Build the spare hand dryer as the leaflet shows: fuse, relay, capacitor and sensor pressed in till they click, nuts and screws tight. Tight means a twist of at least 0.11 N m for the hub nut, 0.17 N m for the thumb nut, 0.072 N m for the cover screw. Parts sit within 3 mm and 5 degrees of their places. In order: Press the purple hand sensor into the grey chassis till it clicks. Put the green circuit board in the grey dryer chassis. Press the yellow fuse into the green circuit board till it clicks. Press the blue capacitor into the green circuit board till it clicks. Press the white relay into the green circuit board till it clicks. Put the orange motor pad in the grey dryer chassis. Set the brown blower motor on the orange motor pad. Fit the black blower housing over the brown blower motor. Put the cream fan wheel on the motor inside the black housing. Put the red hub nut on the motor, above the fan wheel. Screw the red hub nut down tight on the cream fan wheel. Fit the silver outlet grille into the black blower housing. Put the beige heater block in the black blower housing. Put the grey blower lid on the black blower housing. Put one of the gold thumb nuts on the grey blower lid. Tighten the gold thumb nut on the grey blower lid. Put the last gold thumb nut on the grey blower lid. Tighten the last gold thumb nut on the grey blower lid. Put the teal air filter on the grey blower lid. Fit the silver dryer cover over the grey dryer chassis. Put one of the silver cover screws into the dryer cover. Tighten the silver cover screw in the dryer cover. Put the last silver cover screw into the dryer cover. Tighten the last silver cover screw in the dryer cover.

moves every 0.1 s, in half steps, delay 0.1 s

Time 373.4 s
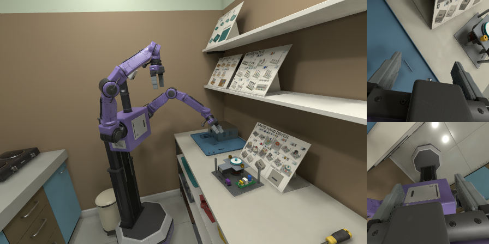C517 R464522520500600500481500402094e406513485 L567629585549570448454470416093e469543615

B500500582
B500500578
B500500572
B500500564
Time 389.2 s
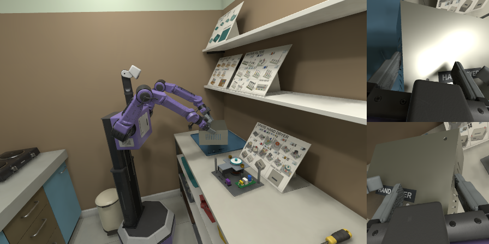C517 R546606538570563534517532407094e442527492 L554606577546577456465470411094e453526602

B500500489
B500500492
B500500495
hold
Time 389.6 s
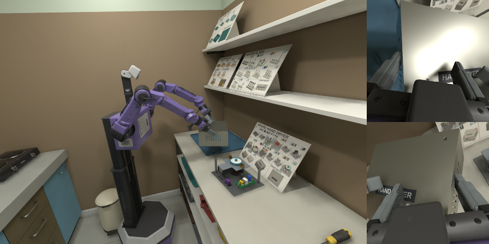C517 R546606535571563533515532406094e441527491 L554606574545577455463470412094e454526600

B500500498
B500500496
B500500494
B500500491
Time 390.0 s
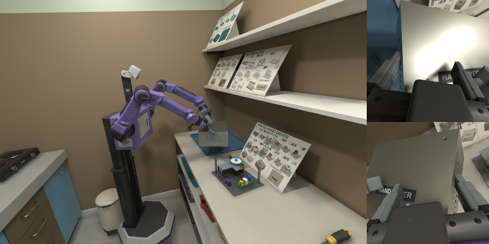C517 R545606534571563532514531406094e440527490 L554606573545577454463470412094e455526599

B500500488
B500500486
B500500485
B500500483
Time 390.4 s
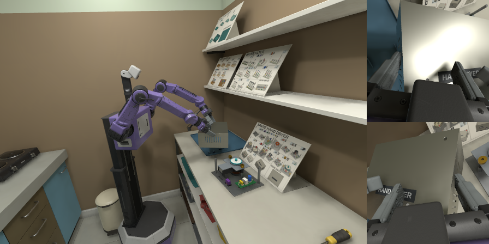C517 R544606528572563529511532406094e437527488 L554606566543577453459470414094e456526597

B500500482
B500500482
B500500483
B500500483
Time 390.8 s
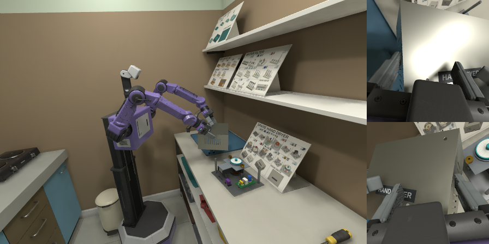C517 R542606519574563525506532405094e434527486 L555606557540577450455470416094e458526593

B500500484
B500500485
B500500488
B500500490
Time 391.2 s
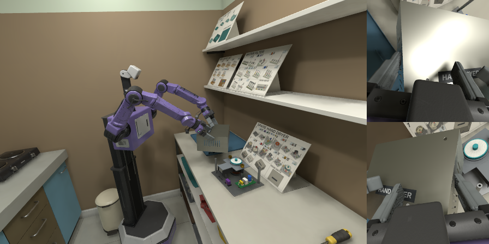C517 R541606513575563523502532405094e431527484 L554606551538577449452470418094e459526590

B500500493
B500500495
hold
B500500498
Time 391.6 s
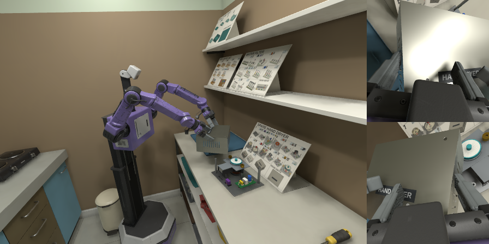C517 R540606511575563521501532405094e429527483 L554606548538577448450470419094e460526589

B500500496
B500500493
B499500490
B499500488
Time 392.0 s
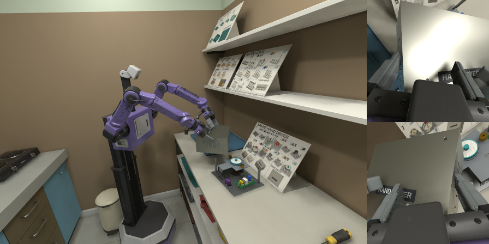C517 R539606508575563520499532405094e428527482 L554607546537577448449470420094e460526588

B500500486
B501500484
B500500483
B500500482
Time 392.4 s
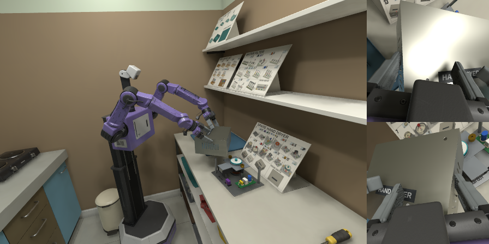C517 R537606502576563517495532405094e425527481 L553607538534577446446470422094e461526585

B500500482
B500500482
B500500483
B500500485
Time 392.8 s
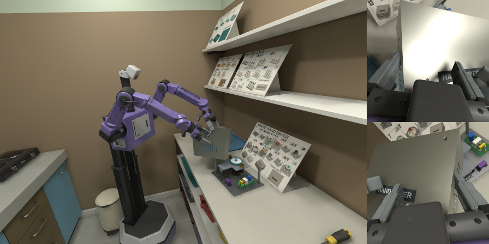C517 R534606494577563513490532406094e421527479 L552606530532577445442470425094e462526581

B500500486
B500500488
B500500490
B500500493
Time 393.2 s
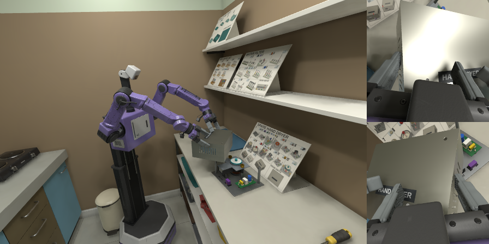C517 R531606489577563510487532406094e418527478 L551606524530577443439470427094e463526578

B500500496
B500500498
B500500498
B500500496
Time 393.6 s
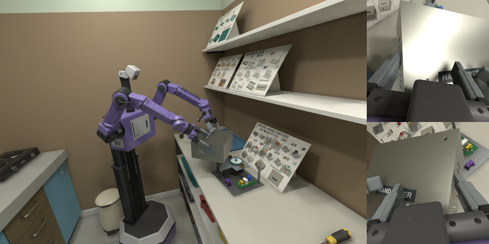C517 R531606488577563510486532406094e417527477 L551606523529577443438470427094e463526577

B500500493
B500500490
B500500487
B500500485
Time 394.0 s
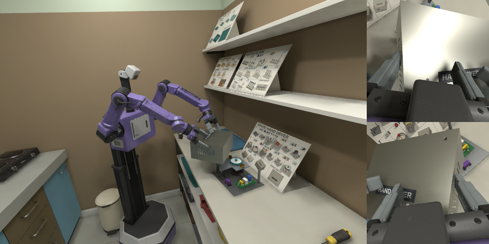C517 R529606484578563508484532406094e415527477 L550606518528577442437470429094e464526576

B500500484
B500500483
B500500482
B500500482
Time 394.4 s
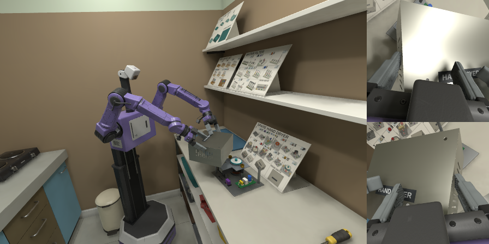C517 R525606477578563504479532407094e411527475 L547606511525577441433470432094e464526572

B500500483
B500500483
B500500484
B500500486
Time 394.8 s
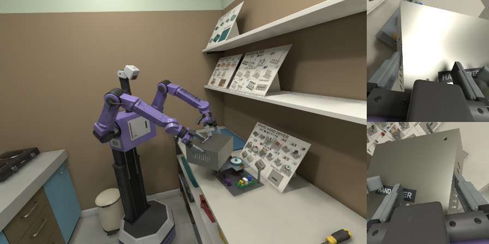C517 R521606471578563500475532408094e407527474 L545606503522577440430470435094e465526568

B500500489
B500500491
B500500493
hold
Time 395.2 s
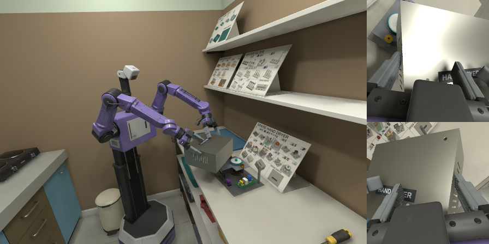C517 R518606467578563498472532409094e405527474 L543606499520577440428470437094e465526566

B500500498
B500500498
B500500495
B500500492
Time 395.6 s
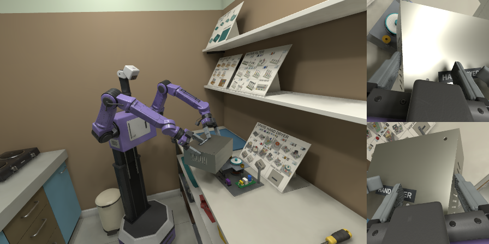C517 R518606466578563497472532409094e404527474 L543606498520577439428470438094e465526565

B500500489
B500500487
B500500485
B500500484
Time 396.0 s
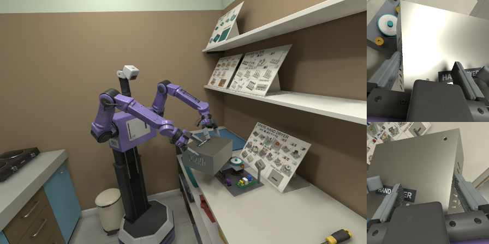C517 R514606461578563494468532411094e401527473 L540606491517577439425470441094e465526562

B500500483
B500500482
B500500482
B500500483
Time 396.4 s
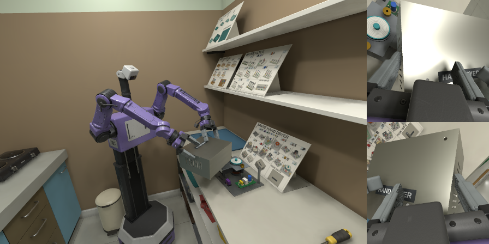C517 R509606455577563491464532412094e397527473 L537606484515577438423470444094e466526559

B500500484
B500500485
B500500486
B500500489
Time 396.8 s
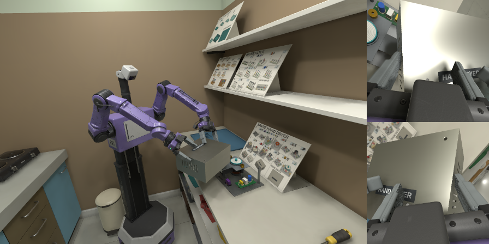C517 R505606450577563487460532414094e393527472 L534606478512577437420470448094e465526555

B500500491
B500500494
hold
B500500495
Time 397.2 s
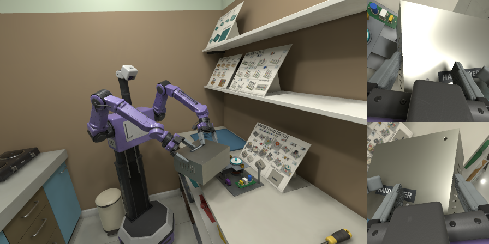C517 R503606448577563486459532415094e391527472 L532606475511577437419470449094e465526554

B500500488
B500500484
B500500488
B505500488
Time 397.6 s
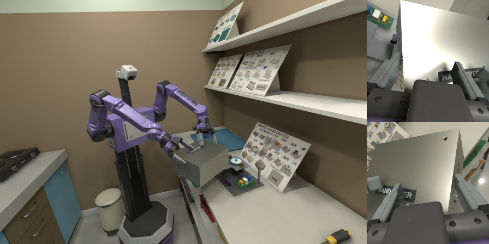C517 R499606444576563483456532416094e388527472 L529606470509577437418470452094e465526551

B513500477
R511496512 L490498490 B524499460
B532498445
L485502476 B539498435
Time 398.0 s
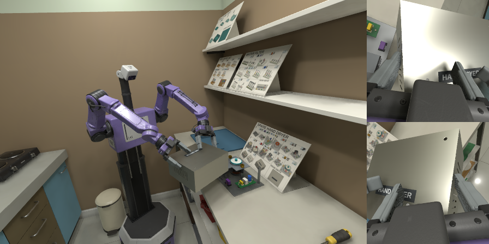C517 R492606428574562475447531421094e385527466 L525606451502577436413469461094e469526537

R504500499 B542497430
B543497428
B541497431
B536498441
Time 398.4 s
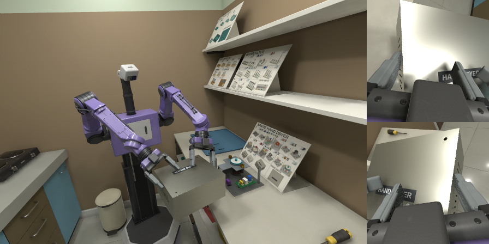C517 R472606392567563460431532434094e377527455 L509607407488577437407470481094e474526507

L486494498 B528499452
R515492514 B519499468
L488492504 B509500484
R517490520 L489492508
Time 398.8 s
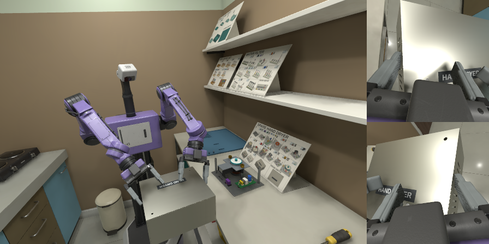C517 R463607380564563455426532440094e372527450 L501607392483577439405470488094e474526492

B500500503
R516492515 L488494504 B500500505
B501500507
B501500508
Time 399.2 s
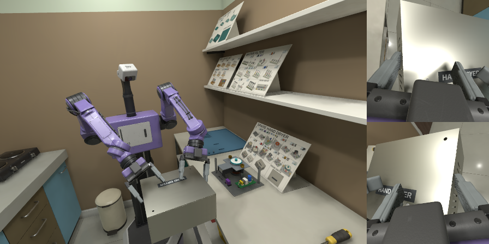C517 R465606382564562455427531439094e374527450 L503606395484577438406470487094e475526493

B502500510
B501500512
B502500513
B502500515
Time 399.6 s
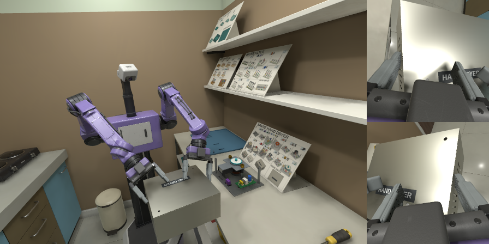C517 R470606383565563458429531437094e376527448 L507607397486577438406470484094e476526495

B502500516
B502500517
B502500517
B503500518
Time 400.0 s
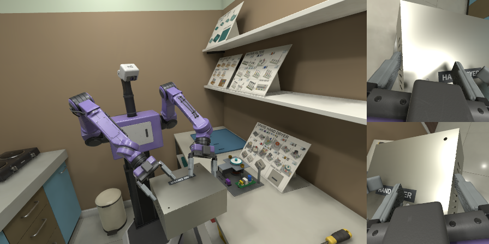C517 R478606386568563461433532433094e381527446 L515607402489577437407470479094e478526498

B503500519
B503500519
B502500519
B502500518
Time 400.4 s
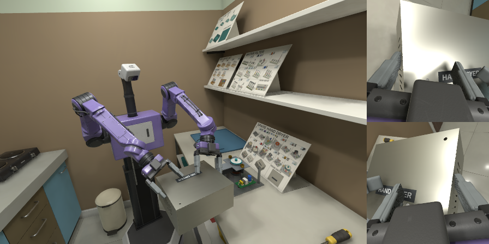C517 R485606388569563464436531430094e386527444 L521607406492577437408470475094e480526500

B502500518
B502500517
B502500516
B502500515
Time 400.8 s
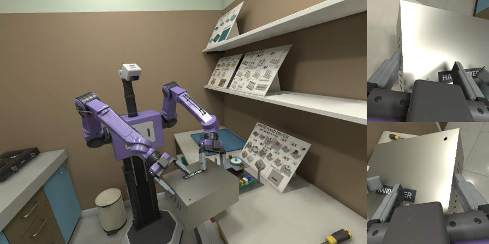C517 R492606392571563468439531427094e390527442 L527606411495577436410470470094e482526503

B502500513
B502500512
B502500510
B501500509
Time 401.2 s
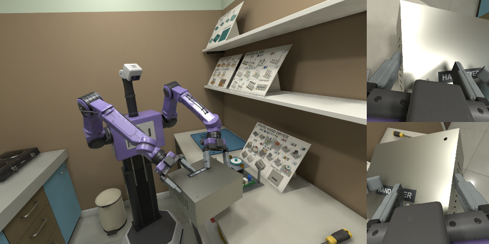C517 R497606394572563470442531425094e394527441 L532607415497577436411470467094e483526505

B501500507
B500500505
hold
B500500501
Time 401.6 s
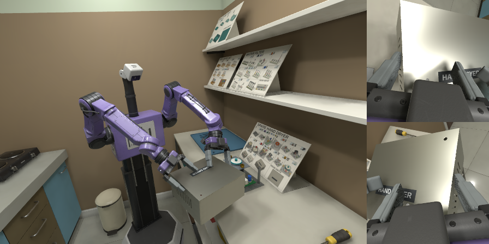C517 R500606395573563471443531424094e395527441 L534607417498577436411470466094e483526506

B501500502
B501500505
B501500508
B501500510
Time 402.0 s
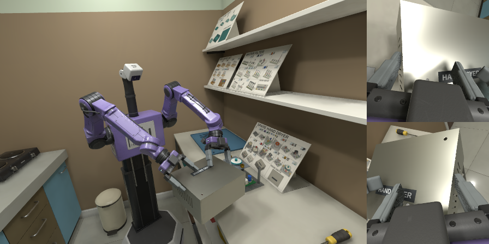C517 R502606396573563473444532423094e396527440 L536607418499577436412470464094e484526507

B502500512
B502500514
B502500516
B502500518
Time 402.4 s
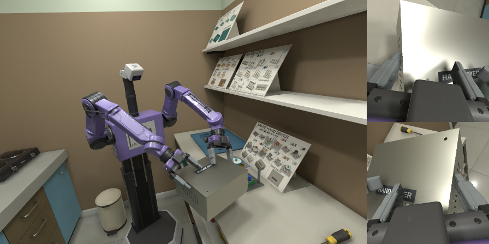C517 R507606399574563475447531421094e400527439 L540607422502577436413470461094e485526509

B502500518
B503500518
B503500517
B502500517
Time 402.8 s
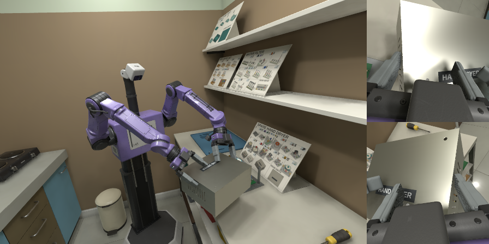C517 R514606404575563479451531419094e405527438 L545606428505577436415470457094e486526512

B502500516
B502500514
B502500511
B501500509
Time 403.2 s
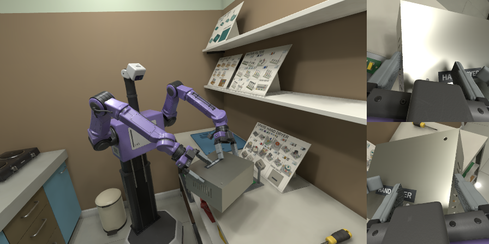C517 R519606408576563482454531417094e409527438 L550607433507577437417470453094e487526515

B501500506
B500500504
hold
B500500503
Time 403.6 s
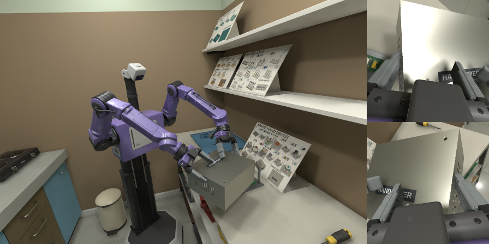C517 R521606409576563483455531416094e410527438 L551607435508577437417470452094e488526516

B501500505
B501500508
B502500511
B502500513
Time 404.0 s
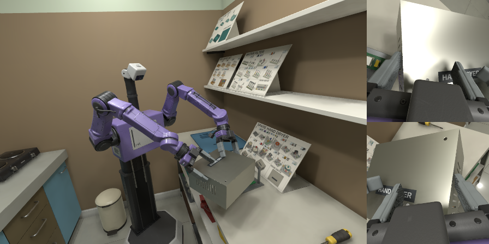C517 R523606411576563484457531415094e412527437 L553607437509577437418470451094e488526517

L489496491 B502500515
B502500517
B502500518
B502500518
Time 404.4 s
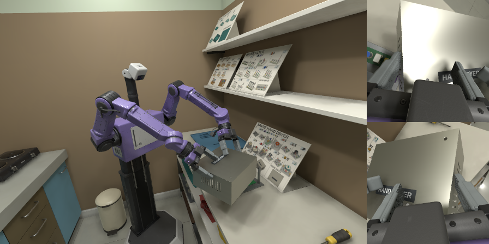C517 R529606416577563488461532414094e417527437 L558606444512577437421470447094e489526520

B502500517
B503500517
B503500516
B502500515
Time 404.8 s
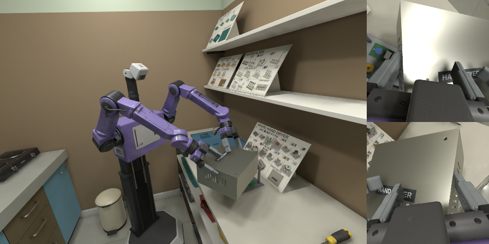C517 R535606421578563492465532412094e422527437 L562606450515577438423470443094e490526523

B501500512
B501500510
B501500507
B501500504
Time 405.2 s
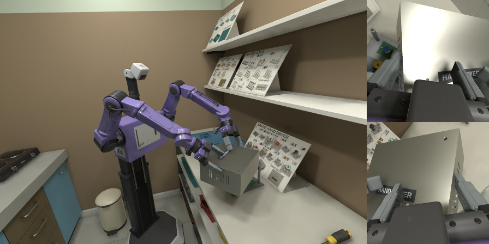C517 R538606424578563494468531411094e425527437 L565606454517577439425470441094e490526525

B500500502
B500500502
B501500504
B501500507
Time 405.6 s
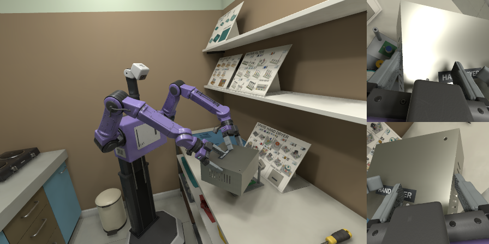C517 R539606425578563495468532411094e426527437 L565606455518577439426470441094e490526526

B501500511
B502500513
B502500515
B502500516
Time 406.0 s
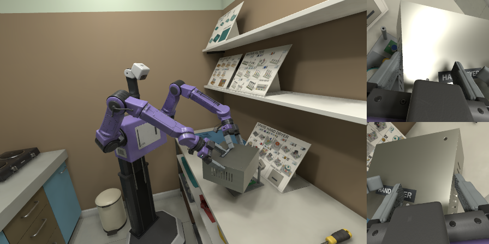C517 R543606429578563497471532409094e429527437 L568607460520577439428470438094e491526528

B502500518
B503500518
B502500518
B502500517
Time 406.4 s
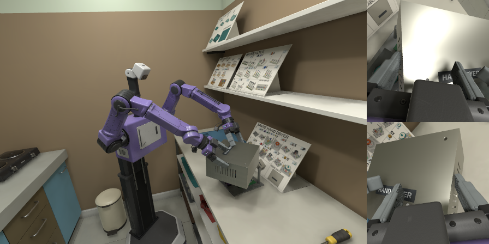C517 R548606435578563501476532408094e434527437 L572607468523577440431470434094e491526532

B502500516
B502500515
B502500513
B502500511
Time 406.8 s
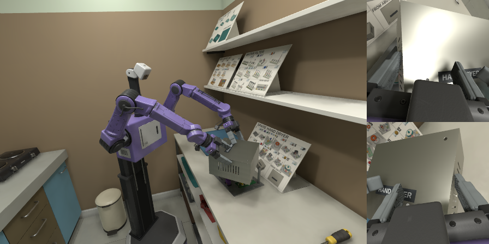C517 R552606441578563504480532407094e438527438 L574607474525577441434470432094e491526535

B501500508
B501500505
hold
B500500502
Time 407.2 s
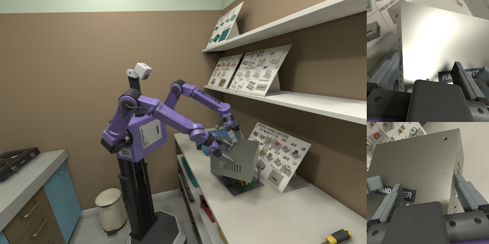C517 R554606443578563506482531407094e440527438 L576607477526577442435470430094e491526536

B500500504
B501500507
B502500510
B502500513
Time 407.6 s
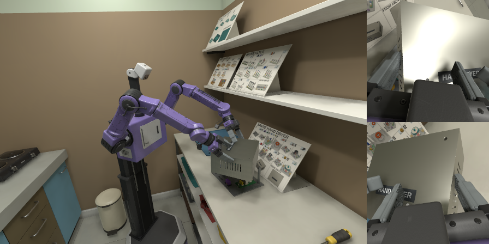C517 R555606445578562507483532407094e442527438 L576606479527577442436470429094e491526537

B502500515
B502500516
B502500517
B502500518
